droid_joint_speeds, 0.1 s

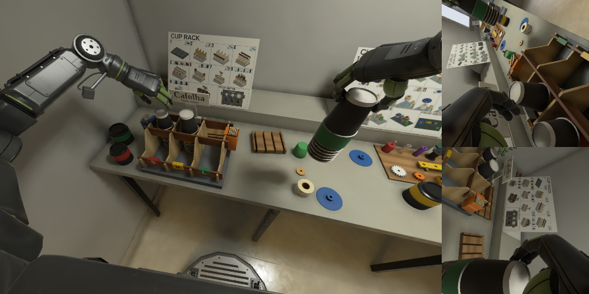R joints 132 66 -103 118 96 -67 -8, 450 -240 386, 34 -26 -90, 57 82 -2, 54, tips 15 12 125, 24 81 125, 7 79 125, -10 43 56, -22 41 51. L joints 80 57 -68 76 114 -73 -88, 568 302 242, 41 -3 -91, 9 100 0, 63, tips 15 -8 124, 24 -86 125, 7 -86 126, -10 -41 66, -21 -39 59. Torso joints 417. Base. Head 8 50. Camera 99 11 602, 63 9 -77, 14 -99 0

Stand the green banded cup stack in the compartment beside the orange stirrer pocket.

[-0.08, -0.58, -0.06, -0.18, 0.04, 0.33, 0.02, 0.60, 0.000, 0.000, 0.000, 0.000, 0.000, 0.000, 0.000, 0.000, 0.000, 0.000, 0.000, 0.000, 0.000, 0.000, 0.000, -0.02, 0.01, 0.00, 0.01, 0.00, 0.02, -0.01, 0.35, 0.000, 0.000, 0.000, 0.000, 0.000, 0.000, 0.000, 0.000, 0.000, 0.000, 0.000, 0.000, 0.000, 0.000, 0.000, 0.008, 0.000, 0.000, 0.00, 0.00, 0.00]
